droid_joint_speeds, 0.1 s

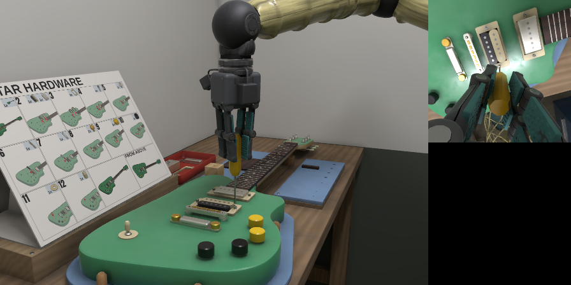R joints 119 45 64 112 -73 -79 -79, 685 -175 174, 0 0 -100, -65 -76 0, 20. Torso joints 637. Base. Camera 469 568 379, 32 -92 -24, -94 -33 0

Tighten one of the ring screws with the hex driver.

[-0.12, 0.03, 0.14, 0.01, -0.07, -0.07, -1.87, 1.00, 0.009, 0.000, 0.000, 0.00]
